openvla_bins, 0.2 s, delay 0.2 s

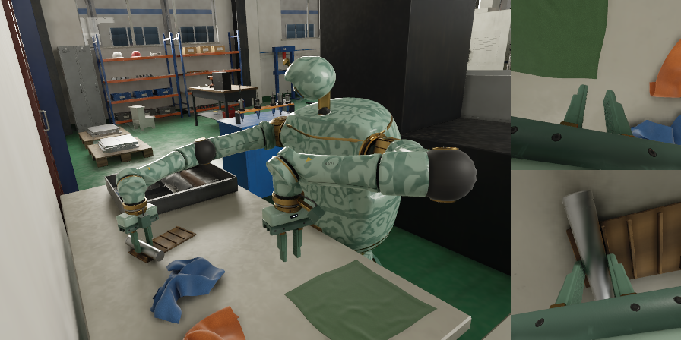R -349 236 1050, 7 94 32, 63 -29 72, 32. L 81 193 779, 6 94 32, -92 18 -35, 24. Base. Camera 570, -7 -94 -32

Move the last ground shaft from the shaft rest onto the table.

128 120 125 128 128 128 2 128 128 128 128 128 128 56 128 128 128
